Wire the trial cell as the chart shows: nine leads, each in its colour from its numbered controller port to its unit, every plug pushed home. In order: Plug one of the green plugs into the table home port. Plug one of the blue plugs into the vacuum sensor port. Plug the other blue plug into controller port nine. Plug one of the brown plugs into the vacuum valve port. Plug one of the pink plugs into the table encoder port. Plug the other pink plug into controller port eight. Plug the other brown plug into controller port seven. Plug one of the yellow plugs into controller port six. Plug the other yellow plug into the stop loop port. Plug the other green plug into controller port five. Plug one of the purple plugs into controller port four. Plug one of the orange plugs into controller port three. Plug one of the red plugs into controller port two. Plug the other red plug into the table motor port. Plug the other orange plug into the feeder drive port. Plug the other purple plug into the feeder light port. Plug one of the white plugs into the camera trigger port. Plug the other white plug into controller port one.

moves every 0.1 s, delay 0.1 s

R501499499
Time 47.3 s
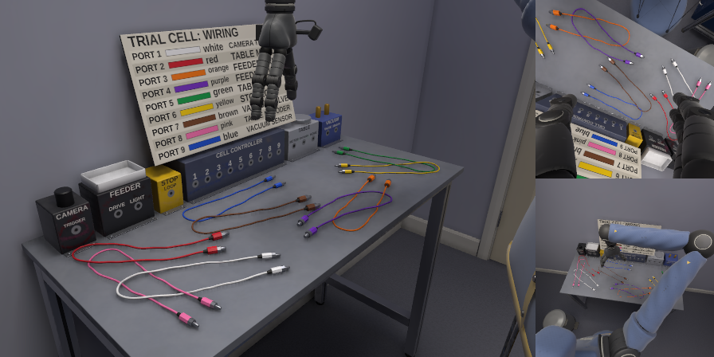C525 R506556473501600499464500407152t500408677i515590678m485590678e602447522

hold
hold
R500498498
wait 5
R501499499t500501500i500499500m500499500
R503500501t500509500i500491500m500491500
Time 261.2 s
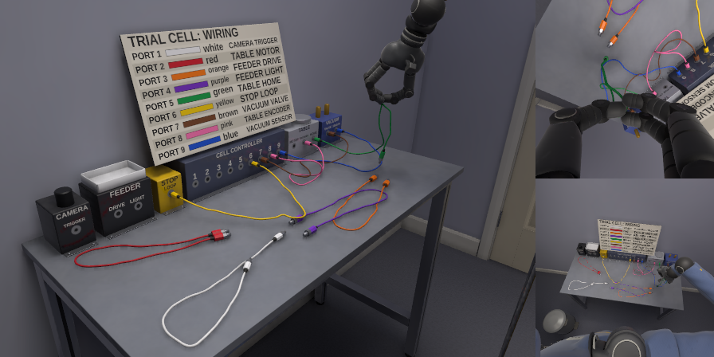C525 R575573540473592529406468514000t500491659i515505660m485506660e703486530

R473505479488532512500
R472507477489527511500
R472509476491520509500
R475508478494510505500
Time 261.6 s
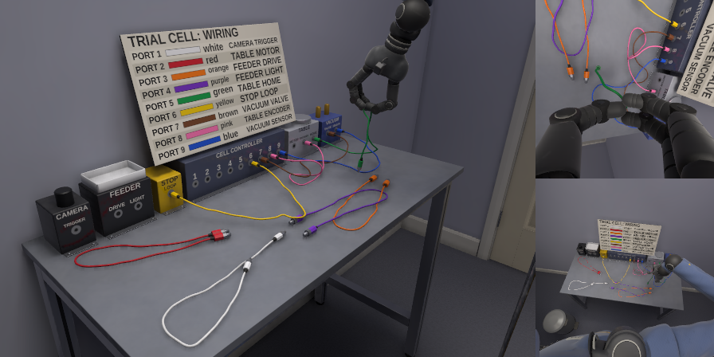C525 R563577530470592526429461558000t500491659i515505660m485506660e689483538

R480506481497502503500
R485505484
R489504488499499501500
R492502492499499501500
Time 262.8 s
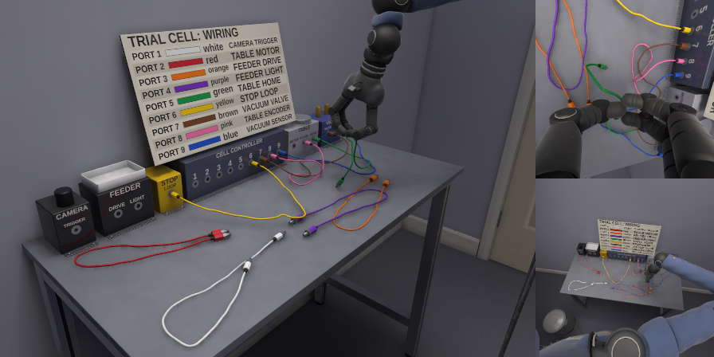C525 R556596526480597514429476566000t500491659i515505660m485506660e670481545

R515533518494500491500
R515533519494500491500
R515532519494500492500
R514528516495500494500
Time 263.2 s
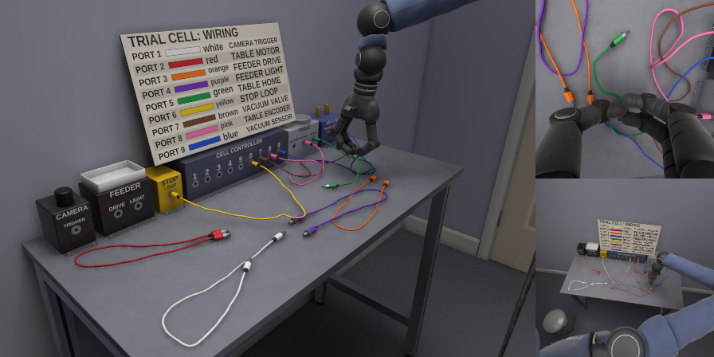C525 R562612535494600504427493568000t500491659i515505660m485506660e663482546

R512522513497500495500
R508514509
R504507504500500500500
R503502501
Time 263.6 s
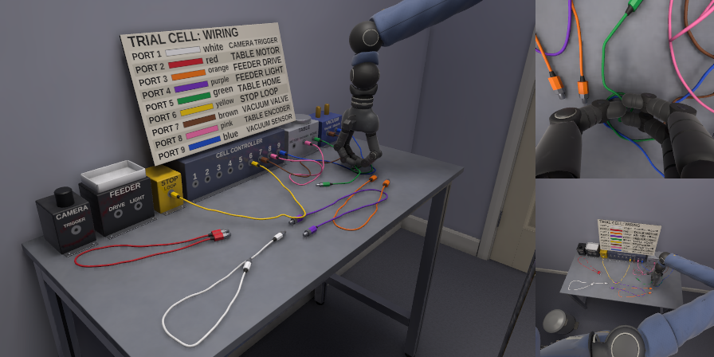C525 R566621540500600500426500568000t500491659i515505660m485506660e661483547

hold
hold
hold
R500498498t500504497i500498498m500498498
R500497498t500497498i500505499m500505499
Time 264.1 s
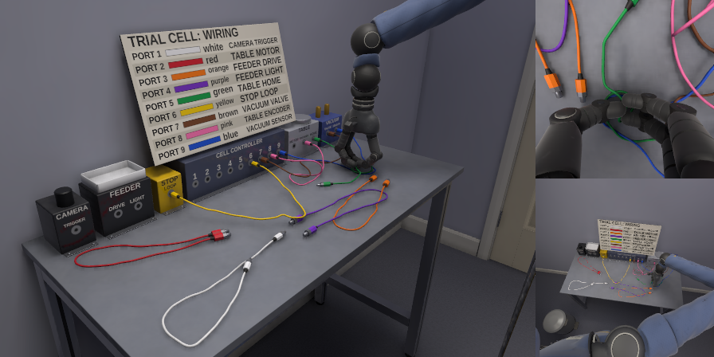C525 R567622540500600500426500568000t500491659i515505660m485506660e661483547

Rt500491499i500512500m500512500
R501496499t500489501i500513501m500513501
R501495499t500491501i500510501m500510501
R501493499
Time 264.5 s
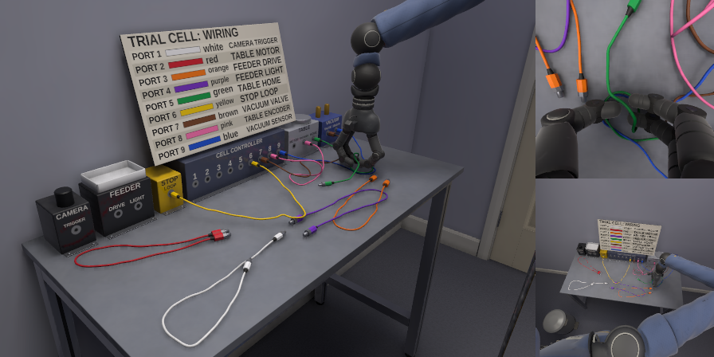C525 R567621540500600500426500568015t500481659i515518660m485518660e662483547

R500491499t500499500m500501500
R500491499
R499491498500498500500
R498486496500494500500
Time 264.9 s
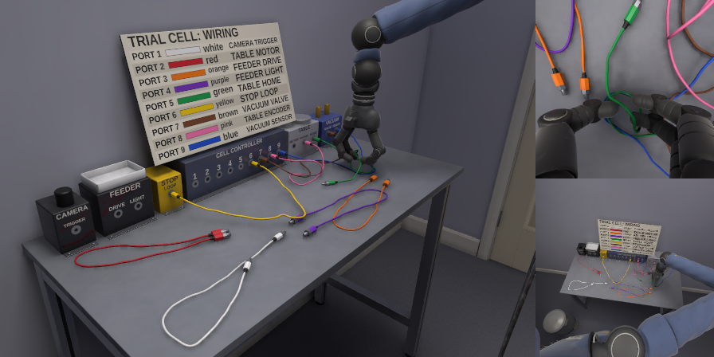C525 R566618540500600500426500567017t500480659i515519660m485519660e663483546

R496481495500488500500
R493479492500480499500
R490480489500472499500
R486485486500465499500
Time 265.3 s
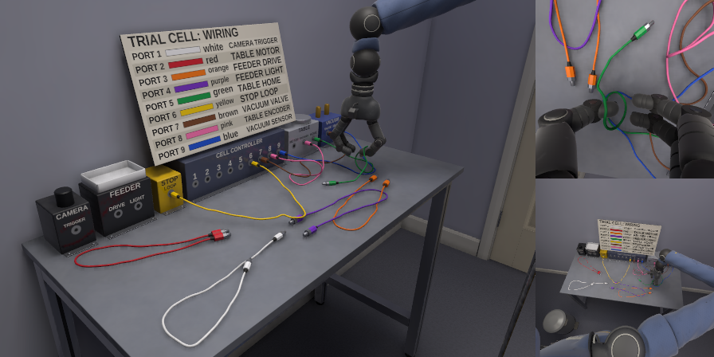C525 R564610537500600500409500542017t500480659i515519660m485519660e662482547

R484490485500460499500
R484494485500458500500
R484497484500458500500
R484498484500457499500
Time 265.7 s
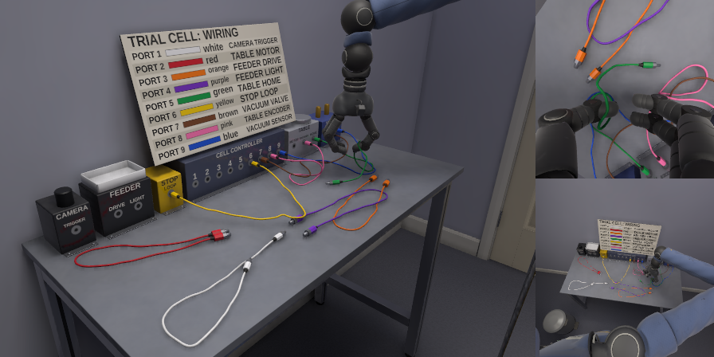C525 R556607531500600500402500480017t500480659i515519660m485519660e655482548

R484499484500457499500
R484499484500456500500
R483498484500457500500
R484498484500457500500
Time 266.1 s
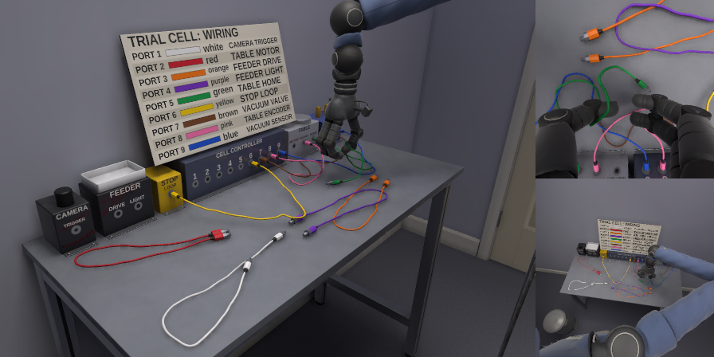C525 R549607524500600500435501424017t500480659i515519660m485519660e646483549

R484499484500457500500
R484500485500460500500
R484501485500463500500
R486504486500469500500
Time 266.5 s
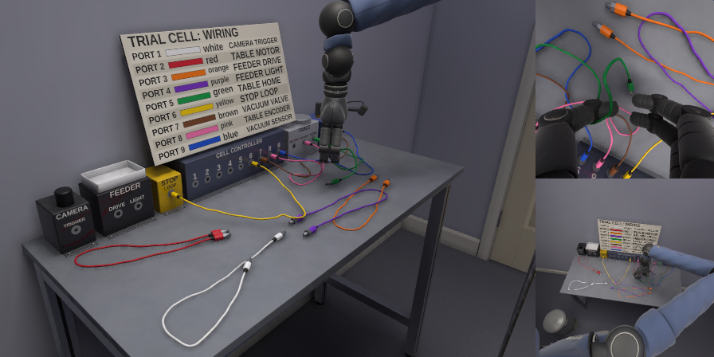C525 R542608518500600500491500400017t500480659i515519660m485519660e637484550

R489507488500476500500e473479502
R492508491500485500500e474474501
R494507493500489500500e478480501
R497506496
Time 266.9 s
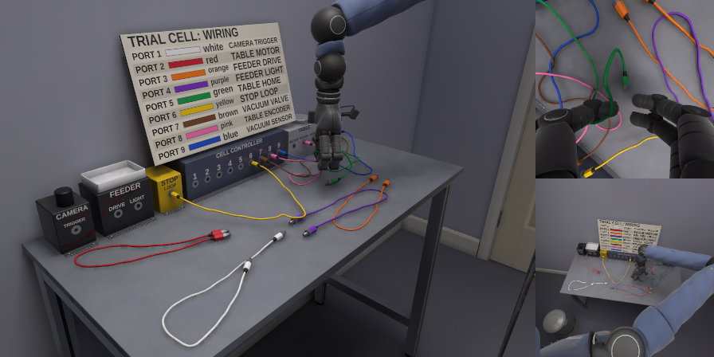C525 R538612514500600500517500401017t500480659i515519660m485519660e627478550

R500503498
hold
hold
hold
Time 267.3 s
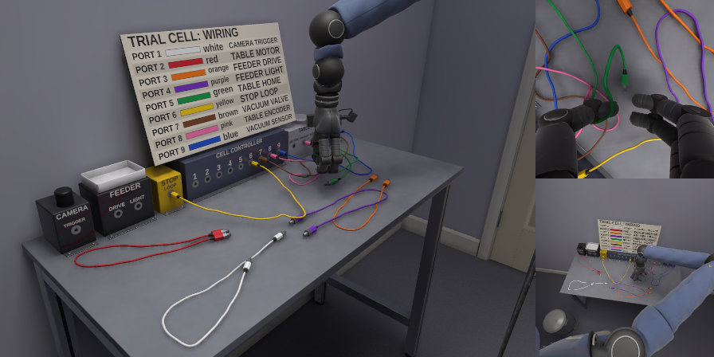C525 R538613514500600500517500402017t500480659i515519660m485519660e627478550

R505502501
R509504504
R511505506
R511505505
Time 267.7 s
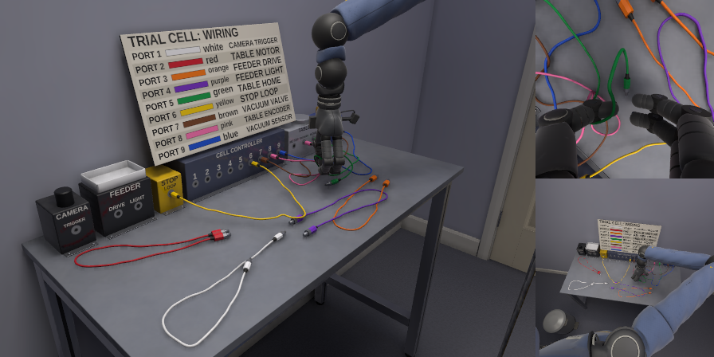C525 R541615516500600500517500402017t500480659i515519660m485519660e630479550

R507502502
hold
hold
hold
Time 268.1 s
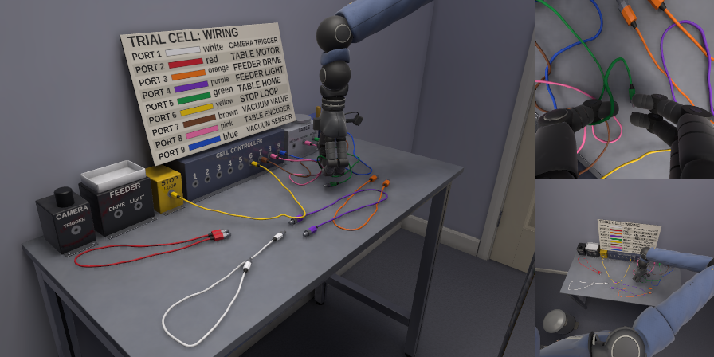C525 R542616517500600500517500402017t500480659i515519660m485519660e632479550

Rt500482509
Rt500473510
Rt500473509
Rt500478506
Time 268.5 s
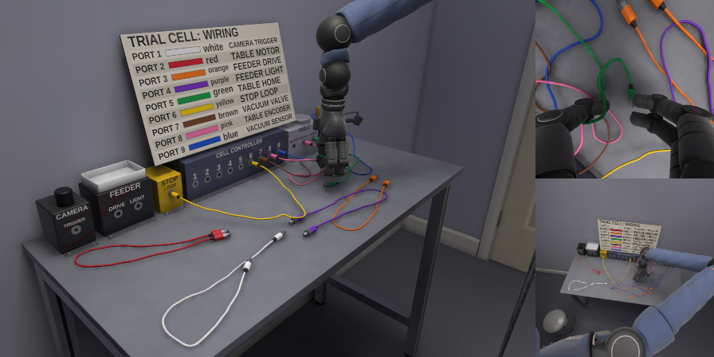C525 R542616517500600500517500402041t500456668i515519660m485519660e632479550

Rt500487504
hold
hold
hold
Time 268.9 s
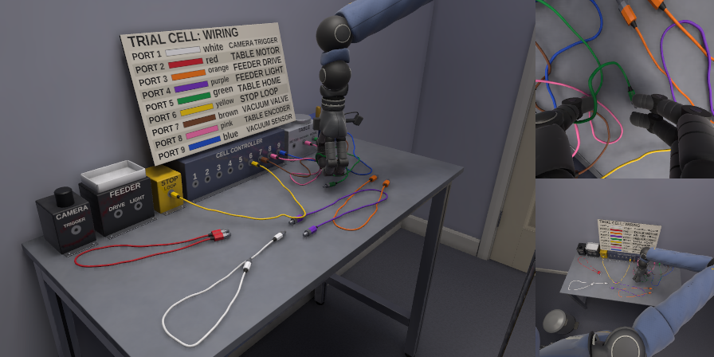C525 R542616517500600500517500402054t500443672i515519660m485519660e632479550

Rt500501499
Rt500502499
Rt500502499
Rt500502499
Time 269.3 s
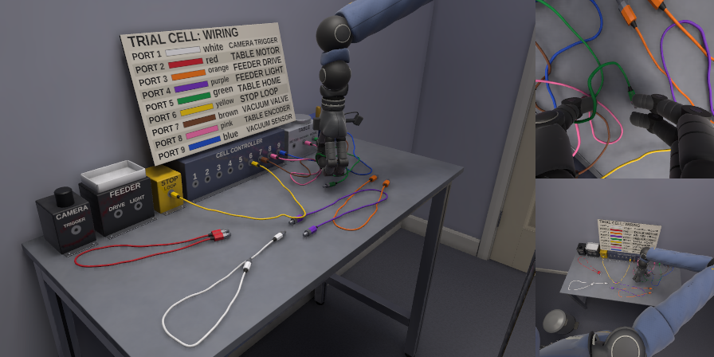C525 R542616517500600500517500402052t500445671i515519660m485519660e632479550

hold
R500497502
R501495506
R501491510
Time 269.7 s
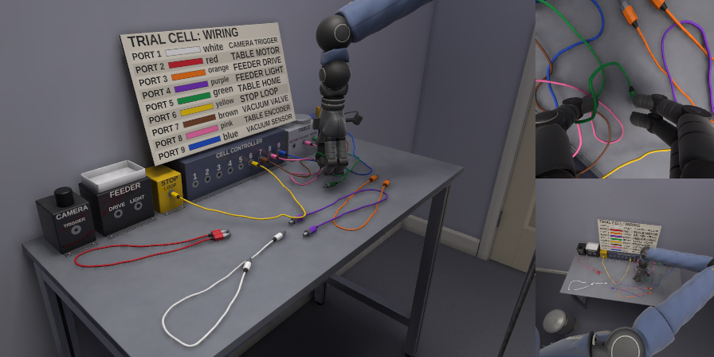C525 R542615518500600500517500402051t500446671i515519660m485519660e633479550

R500486514
R500482514
R499479511
R499479506
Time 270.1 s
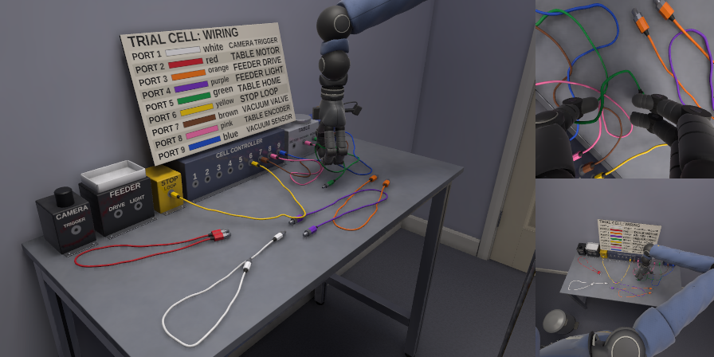C525 R542608524500600500518500402051t500446671i515519660m485519660e637478550

R499482502
R500488500
hold
hold
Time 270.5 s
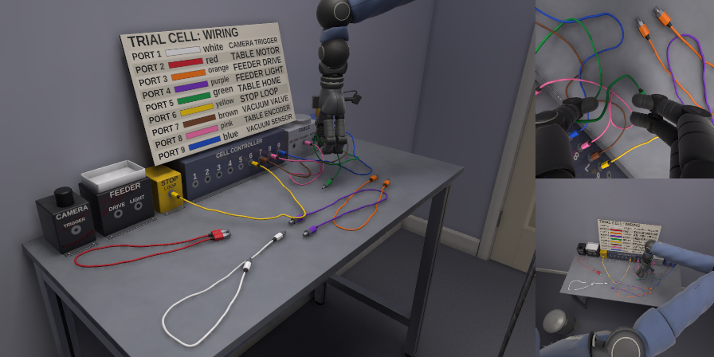C525 R542604525500600500517500402051t500446671i515519660m485519660e638477550

R501499499
R505500499
R509502500
R515503503
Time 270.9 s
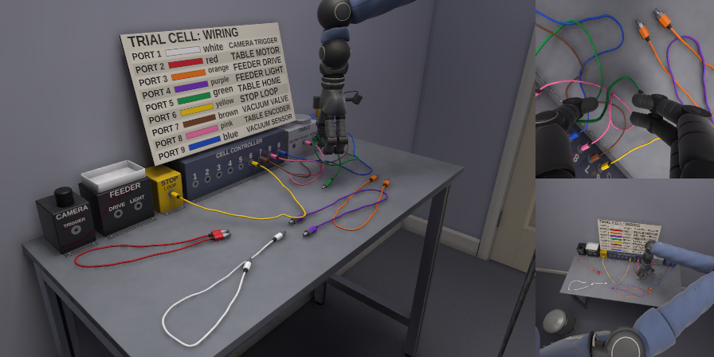C525 R543604526500600500517500402051t500446671i515519660m485519660e640477550

R520503506
R522502508
R520500508
R515498506
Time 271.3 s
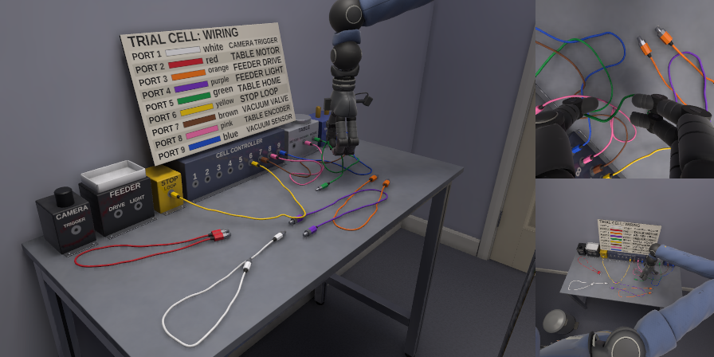C525 R552606530500600500517500402051t500446671i515519660m485519660e650479549

R510497503
R505497501
hold
hold
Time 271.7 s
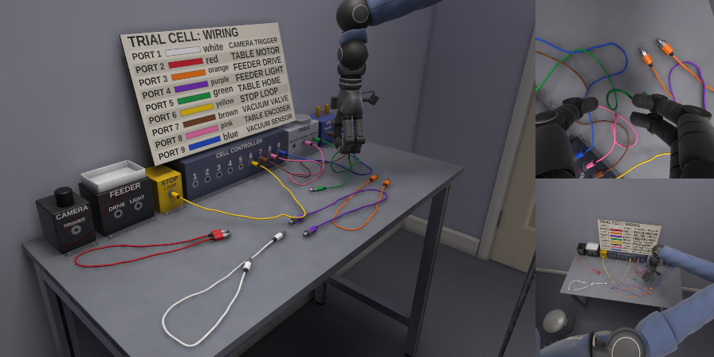C525 R555605531500600500517500402051t500446671i515519660m485519660e653479548

hold
hold
hold
hold
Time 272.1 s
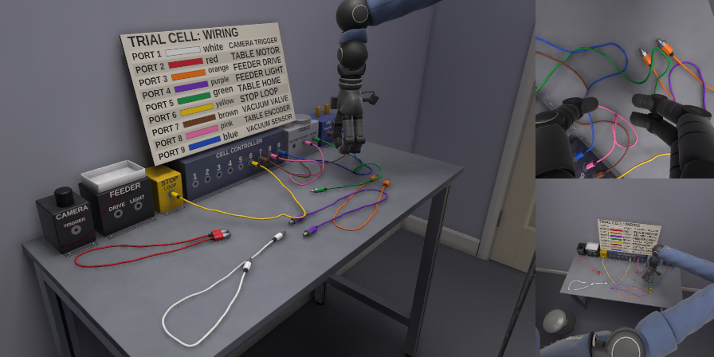C525 R555605531500600500517500402051t500446671i515519660m485519660e653479548

hold
hold
Rt500503499i500499500
R499499498500499500500t500526488
R498499496t500529488
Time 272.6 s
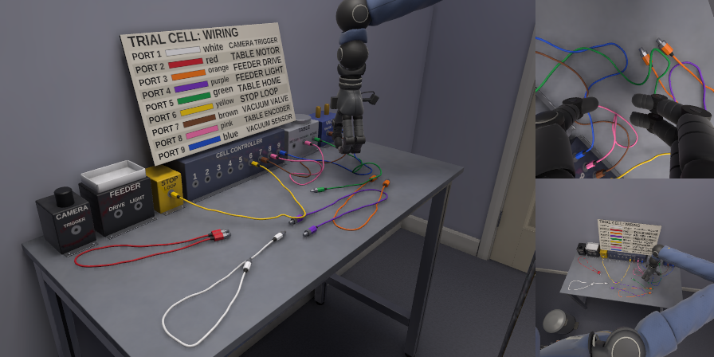C525 R555605531500600500518500402048t500448670i515519660m485519660e653479548

R495499492500499500500e493497502
R492499489500498500500t500510496e488497503
R488500485500497500500t500498499i500499500m500498500e484498502
R486502481500497500500t500502497i500494497m500494498e480499501
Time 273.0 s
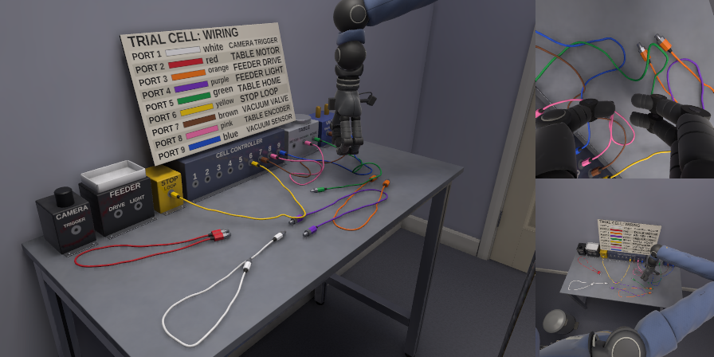C525 R552606527500600500520500402021t500476659i515519660m485519660e647478549

R483503478500496500500t500504500i500501500m500500501e474497502
R482504478500496500500t500506499i500498499m500498499e474500503
R482504477500496500500t500503501i500503501m500503501e474501501
R483504476500496500500t500502501e473500501
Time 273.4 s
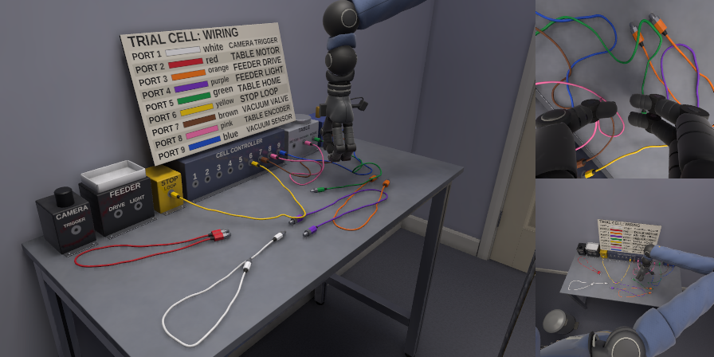C525 R544608519500600500526500403015t500479658i515517659m485516659e635477550

R483504477500496501500i500502501e474501500
R483505478500496501500
R485505481500497500500
R487504483500498500500
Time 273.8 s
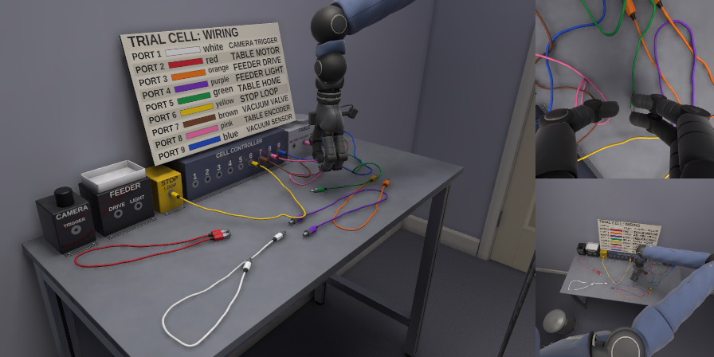C525 R537611509500600500532500405016t500480659i515518660m485518660e622477550

R491503487
R494502491
R497501495
hold
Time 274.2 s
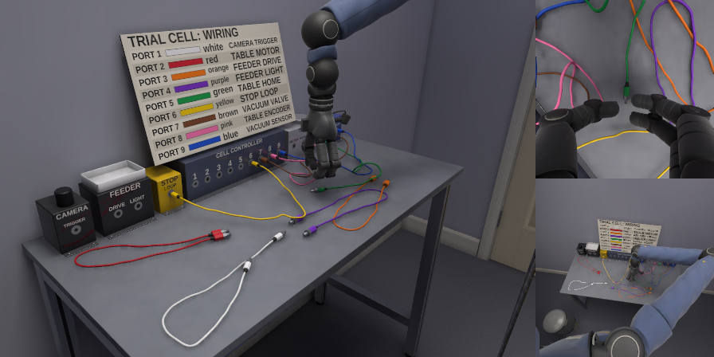C525 R533613505500600500533500406016t500480659i515518660m485518660e617478549

hold
hold
R506507499
R512516500
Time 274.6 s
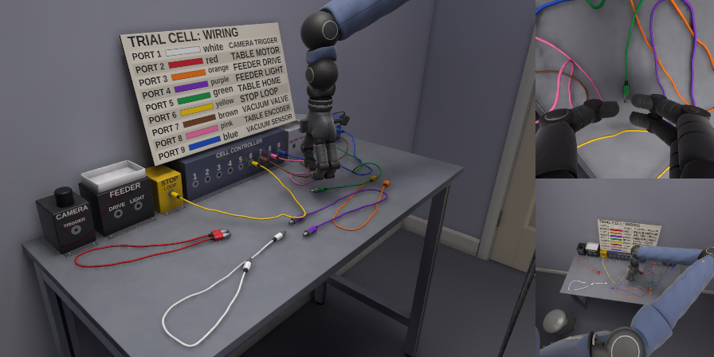C525 R533614504500600500533500406016t500480659i515518660m485518660e618479549

R512519500
R508518500500499501500
R504515500e501505500
R502511499e499503500
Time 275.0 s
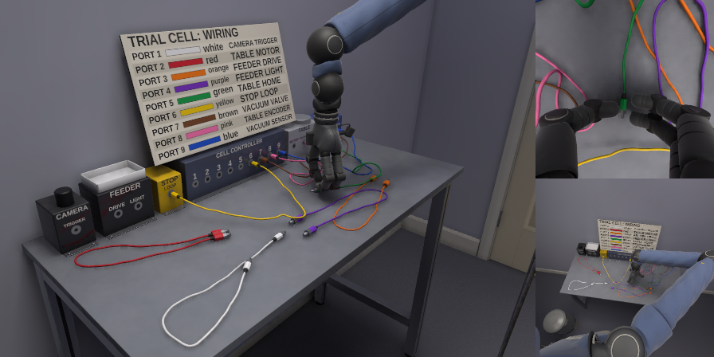C525 R537623505500600500534500406016t500480659i515518660m485518660e619482550

R500507499e498502500
R501504499e500502500
R501501499e502503500
hold
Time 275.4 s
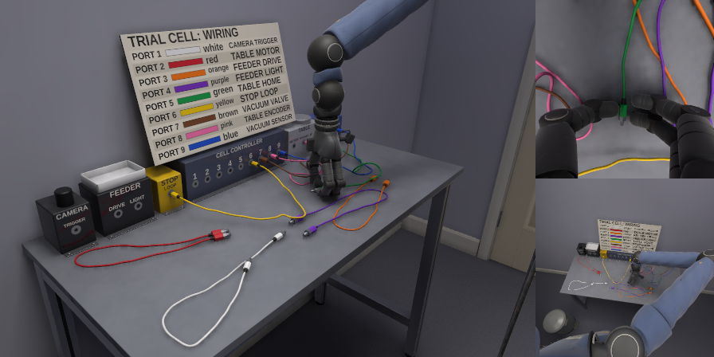C525 R537626505500600500534500406016t500480659i515518660m485518660e618483549

hold
hold
R501498500t500505500i500495500m500495500
R502498501500501500500
Rt500505500i500495500m500495500
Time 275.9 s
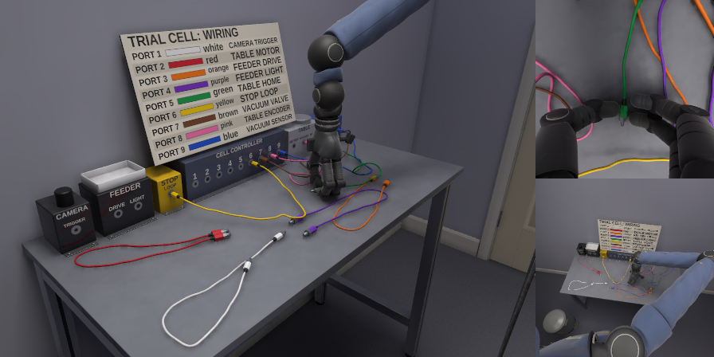C525 R537626505500600500533500406009t500484659i515515660m485515660e619483550

R502499499t500504500i500495500m500495500
Rt500498500i500495500m500501500
Rt500499500i500499500m500499500
Rt500503498i500498499m500497499
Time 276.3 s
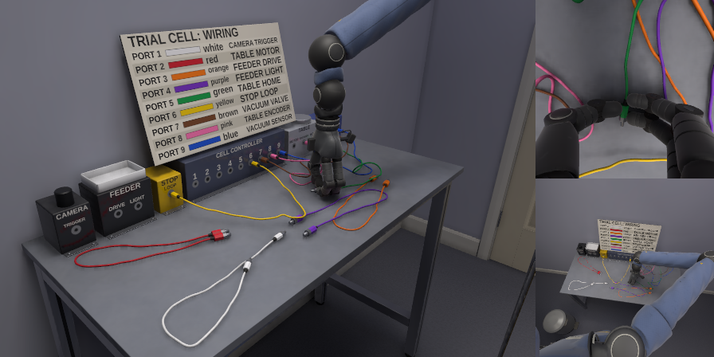C525 R538626505500600500533500406007t500484659i515511660m485514660e619483550

Rm500496499
Ri500498499
R500498499
R500497499
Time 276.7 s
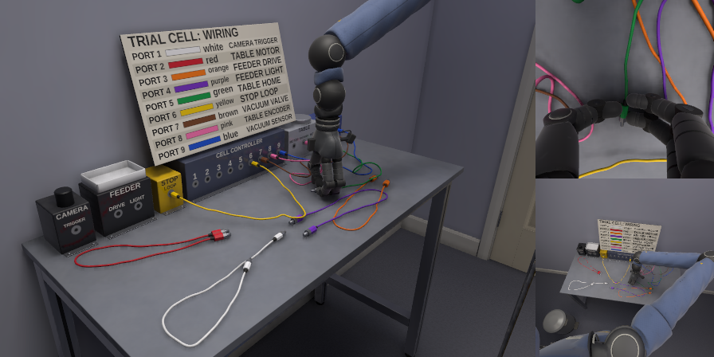C525 R538626506500600500533500406005t500485659i515512660m485513660e619483550

R500496499
R500494499
R498491499500502500500
R493486500501506500500t500503499
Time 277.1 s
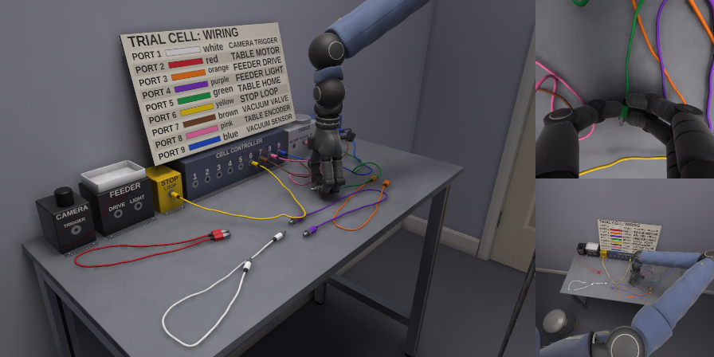C525 R537624506500600500532500405004t500485658i515511660m485512660e619482550

R486480501503510500500t500504498i500497498m500497498
R476476502505518501500
R466476503506526501500t500505497i500496498m500496498e466490496
R457480504507533500500
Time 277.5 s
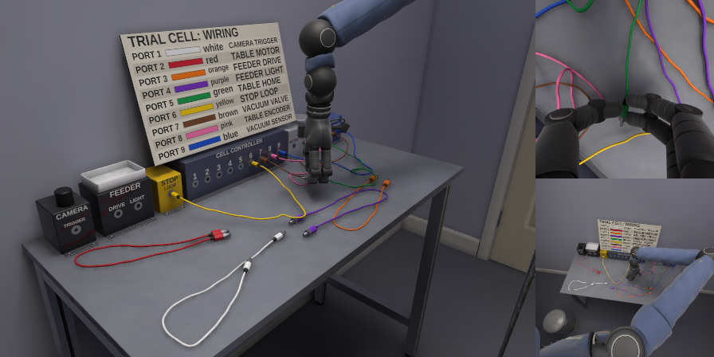C525 R527615507499600506505506400003t500486659i515511660m485512660e611479549

R451485505509537498500
R451493504509537497500
R452498503508535497500t500507497i500495498m500495498e432502479
R460503501507529497500e439500478
